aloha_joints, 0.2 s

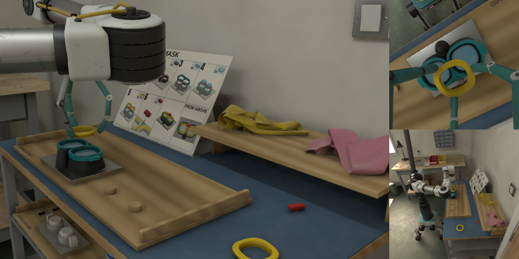R joints 97 32 -78 128 97 -100 66, 462 -26 106, 0 0 -100, 86 51 0, 67, tips 0 -39 199, 35 20 199, -35 20 199. Torso joints 259. Base. Camera 89 -921 380, 60 75 -28, 78 -63 1
[1.690, 0.559, -1.354, 2.230, 1.701, -1.749, 1.147, 0.38, 0.000, -0.039, 0.199, 0.035, 0.020, 0.199, -0.035, 0.020, 0.199, 0.259, 0.000, 0.000, 0.000]

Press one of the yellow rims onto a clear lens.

[1.677, 0.487, -1.373, 2.224, 1.675, -1.732, 1.209, 0.30, 0.000, -0.031, 0.198, 0.023, 0.014, 0.197, -0.024, 0.014, 0.197, 0.259, 0.000, 0.000, 0.000]
